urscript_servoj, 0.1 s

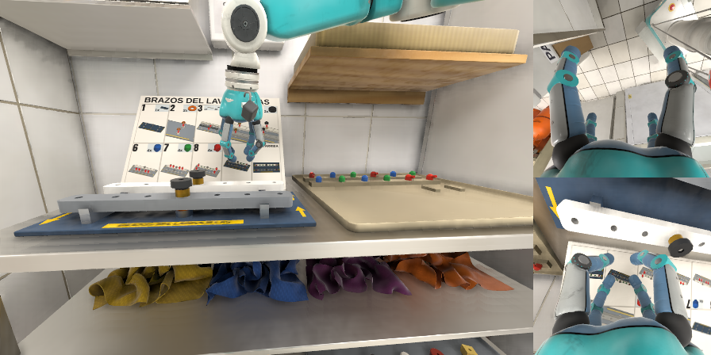R joints 116 62 -102 107 94 -71 40, 512 -226 106, 33 -11 -94, 85 46 25, 35, tips 0 -24 123, 24 0 123, 0 24 123, -24 0 123. L joints 82 101 -55 136 -63 93 -32, 295 341 127, 0 0 -100, 0 -100 0, 126, tips 0 73 123, 73 0 123, 0 -73 123, -73 0 123. Torso joints 367. Base. Head -34 12. Camera 155 -52 132, 81 -55 -20, -56 -83 0
servoj([2.0260, 1.0816, -1.7850, 1.8742, 1.6399, -1.2409, 0.7050]) # right
rq_move(185) # right
set_thumb([0.000, -0.024, 0.123]) # right
set_index([0.024, 0.000, 0.123]) # right
set_middle([0.000, 0.024, 0.123]) # right
set_ring([-0.024, 0.000, 0.123]) # right
servoj([1.4278, 1.7558, -0.9589, 2.3758, -1.1072, 1.6229, -0.5665]) # left
rq_move(0) # left
set_thumb([0.000, 0.073, 0.123]) # left
set_index([0.073, 0.000, 0.123]) # left
set_middle([0.000, -0.073, 0.123]) # left
set_ring([-0.073, 0.000, 0.123]) # left
set_torso([0.367])
set_base([0.000, 0.000, 0.0000])
set_head([-0.5984, 0.2029])

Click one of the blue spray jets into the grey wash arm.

servoj([2.0249, 1.0853, -1.7854, 1.8764, 1.6386, -1.2398, 0.7042]) # right
set_thumb([0.000, -0.024, 0.124]) # right
set_index([0.024, 0.000, 0.124]) # right
set_middle([0.000, 0.024, 0.124]) # right
servoj([1.4274, 1.7511, -0.9597, 2.3723, -1.1094, 1.6243, -0.5659]) # left
set_base([0.000, 0.003, -0.0805])
